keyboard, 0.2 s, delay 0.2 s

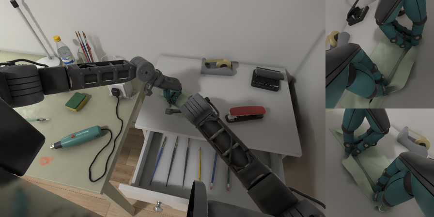R 80 647 436, 0 100 1, 23 -1 97, 0, tips 16 42 124, 21 54 125, 5 49 126, -12 47 122. L 7 647 518, 0 100 0, -97 0 -24, 0, tips 15 -37 126, 22 -50 126, 3 -51 125, -13 -47 122. Base. Camera 1523, -4 80 59, 100 5 0

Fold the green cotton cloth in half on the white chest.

R> r3 L> r4
